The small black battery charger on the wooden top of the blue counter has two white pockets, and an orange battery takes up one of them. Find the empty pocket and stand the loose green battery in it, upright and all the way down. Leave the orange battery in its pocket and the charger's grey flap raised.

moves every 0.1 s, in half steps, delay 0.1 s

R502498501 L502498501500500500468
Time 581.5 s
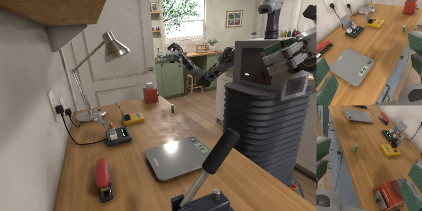C521 R520541553481536409402493517112e598591629 L578521382424544548549491587112e677578369

L497502512498498499500
L487510532499496497500
L477520556498494496500
L468528574495492492500
L464532586495490492500
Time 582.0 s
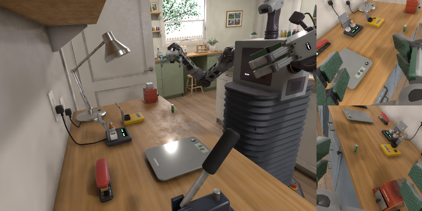C521 R520541553481536409402493517112e598591629 L574525390423546544546491588080e678579369

L460534593495488492500
L460534593495488492500e491472485
L462534589495488492500e480466483
L464534586497490493500e456482492
L464534586497490493500e420512507
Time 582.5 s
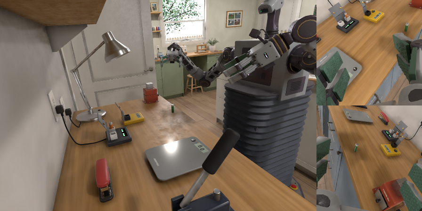C521 R520541553481536409402493517112e598591629 L563535414424555534535492593080e676572366

L462532589495490492500e403524513
L461532591495490492500e398510517
L460532593495488492500e399504520
R504496500 L461534594495488492500e392504530
L460536595496488491500
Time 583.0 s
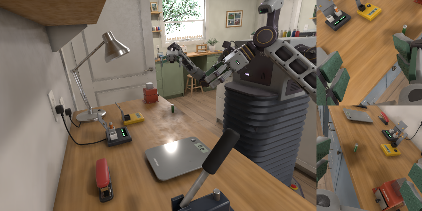C521 R520541553481537409402493517112e598591629 L552544437425562524525494597080e653574369

L459538594496488491500
L458538596495488492500
L459540594495490492500
L459542594496490491500
L458544592496488491500
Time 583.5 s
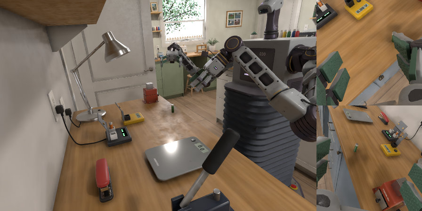C521 R520541554481536409402493517112e598591629 L541555462428569513515497599080e626574382

L458546587495488492500e426480560
L461548575495490492500e440472548
L466548559497492493500e454476540
L474542543498494496500e470492533
L483532527
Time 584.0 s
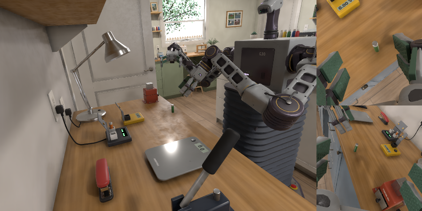C521 R520541554481536409402493517112e598591629 L531568482433574503505500600080e608570397

L493514512
L499504502
hold
hold
hold
hold
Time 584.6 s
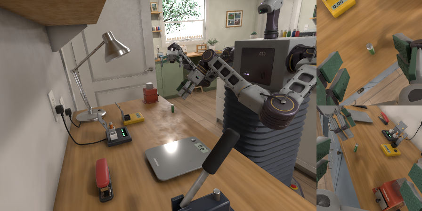C521 R520541554481536409402493517112e598591629 L529572485433574503505500600080e606570400

L504494498
L506494499
hold
hold
L501500498500500500460
L492514498
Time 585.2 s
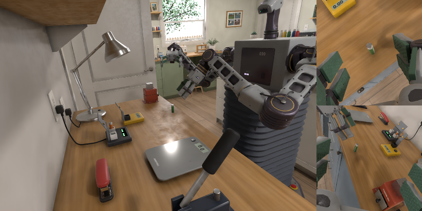C521 R520541553482536409402493517112e598591629 L529571485433574503505500600080e606570400

L480532497
L473550498
L473558498
L480556497
L488546500
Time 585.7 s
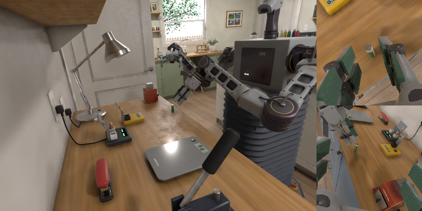C521 R520541553481536409402493517112e598591629 L523581485433574503504500600040e607574400

L496534500
L497522498
hold
L503502499
hold
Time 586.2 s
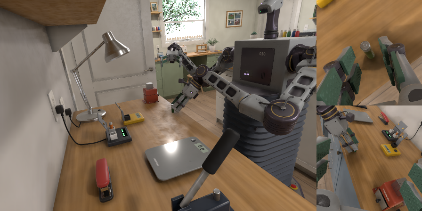C521 R520541553481536409402493517112e598591629 L521590485433574503504500600040e609577400

hold
L503490499
L504488500
L504490500
L503494499
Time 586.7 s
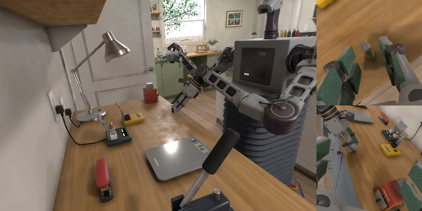C521 R520541553481536409402493517112e598591629 L521589485433574503504500600040e609576400

hold
hold
L503498499500500500460
hold
hold
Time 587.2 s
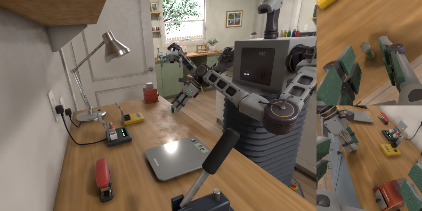C521 R520541553481536409402493517112e598591629 L521589485433574503504500600039e609576400

hold
hold
hold
hold
hold
L500476496
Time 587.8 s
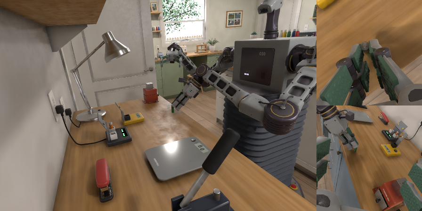C521 R520541553481536409402493517112e598591629 L521589485433574503504500600013e609576400

L496452491
L487428483500496500500
L478420470500490500500
L463428454500488500500
L450446436500486500500
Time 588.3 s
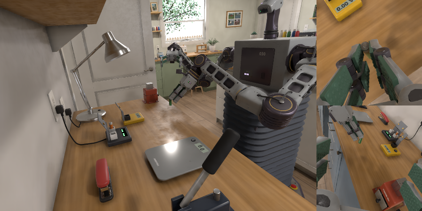C521 R520541554481536409402493517112e598591629 L517575480433574500500500600013e605571401

L439468423502486501500
L437488419502486501500
L438498417499486502500
L437500419499486502500
L436500421501486503500
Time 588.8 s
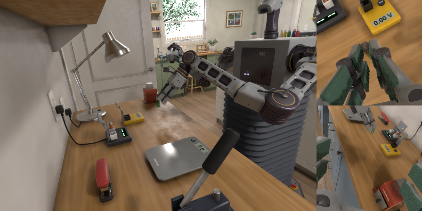C521 R520541553481536409402493517112e598591629 L500570461434575492487500599013e604565399

L435500418501486503500
L435500418499486502500
L436502421499486502500
L435504423499486502500
L437506424499486502500
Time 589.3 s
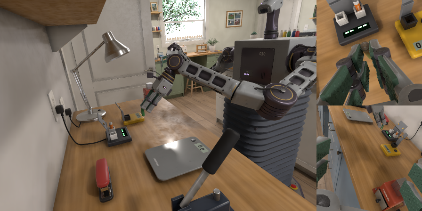C521 R520541553481536409402493517112e598591629 L482571440436575483475500597013e602560400

L438508429501486503500
L445510440501490503500
L457510455499494502500
L469508470
L485504486
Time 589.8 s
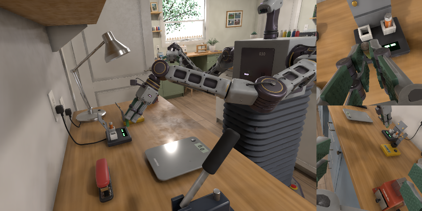C521 R520541553481536409402493517112e598591629 L466574424438575478466500594013e597555406

hold
hold
hold
L503498499
hold
L495496497
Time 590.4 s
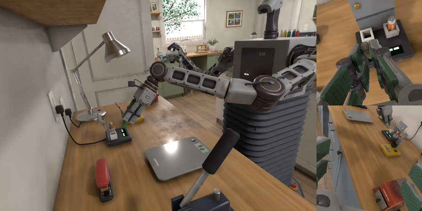C521 R520541553481536409402493517112e598591629 L465575423437574477466500594013e596554407

L484496492
L472496488
L466496484
L463496484
L464500485
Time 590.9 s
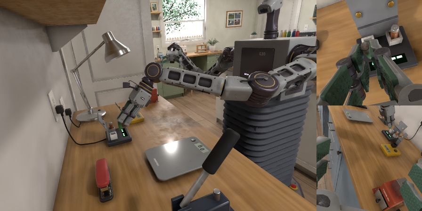C521 R520541553481536409402493517112e598591629 L459575421438575478466500594013e592551413

L472506488
L485510493
L498508496
hold
hold
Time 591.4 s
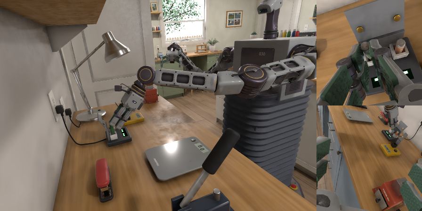C521 R520541554481536409402493517112e598591629 L452577419437574477466500594013e588546422

hold
hold
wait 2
L507496500
hold
hold
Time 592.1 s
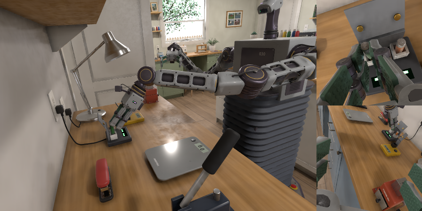C521 R520541554482536409402493517112e598591629 L452577419437574477466500594013e589546421

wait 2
L506500499
L506504499
L506508499
L506508499
L506508499
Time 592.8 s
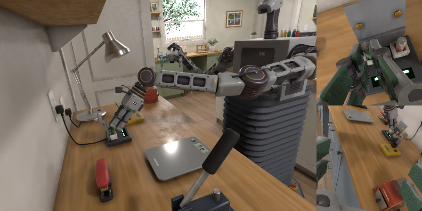C521 R520541553481536409402493517112e598591629 L452579419437574477466500594013e589547421

L506508499
L504508500
L504508500
L504508500
L506506499
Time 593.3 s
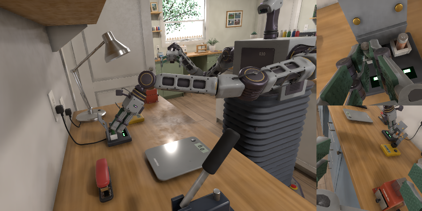C521 R520541553481536409402493517112e598591629 L452582419437574477466500594013e589548421

L506504499
L506502499
L506502499
L506502499
hold
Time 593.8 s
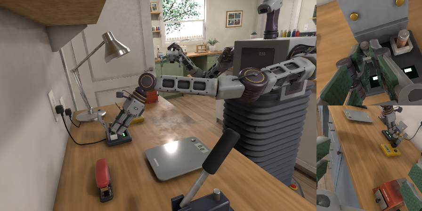C521 R520541553481536409402493517112e598591629 L452584419437574477466500594013e589549421

hold
hold
L506498499
L504500498
L504502498
L504500500
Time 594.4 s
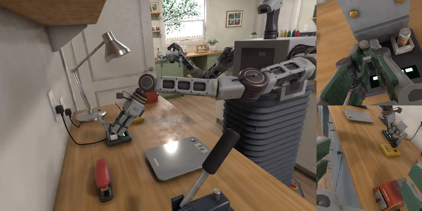C521 R520541553481536409402493517112e598591629 L452585419437574477466500594012e589550421

L504500500
hold
hold
L506496499502500501527
hold
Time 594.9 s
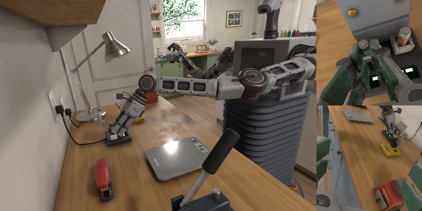C521 R520541554481536409402493517112e598591629 L452585419437574477466500594012e589550421

hold
hold
hold
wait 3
L515484502
L526468507
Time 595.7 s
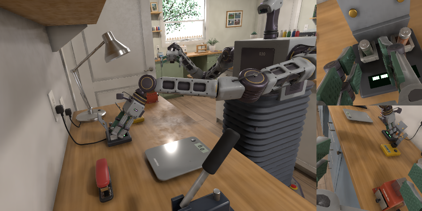C521 R520541553481536409402493517112e598591629 L452585419437574478466499594040e589550421

L538446511e515510467
L549430516
L555418517
L557416518
L549428516
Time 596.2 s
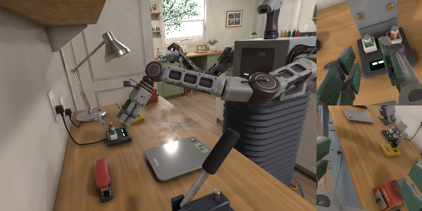C521 R520541553482536409402493517112e598591629 L462572422436574478466499594040e594552409

L539442512
L524466507
hold
hold
hold
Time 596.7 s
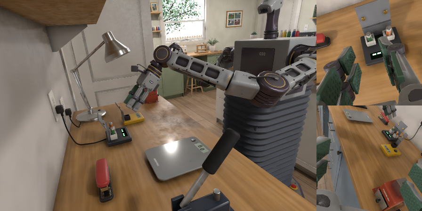C521 R520541554482536409402493517112e598591629 L470560425437574478466499594040e596550404

hold
hold
hold
hold
hold
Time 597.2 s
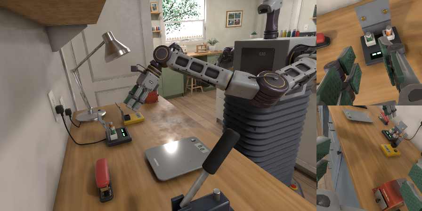C521 R520541553481536409402493517112e598591629 L470560425437574478466499594040e596550404

hold
hold
hold
hold
hold
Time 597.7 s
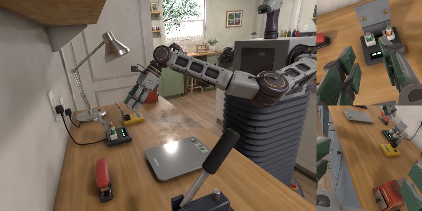C521 R520541553482536409402493517112e598591629 L470560425437574478466499594040e596550405

done
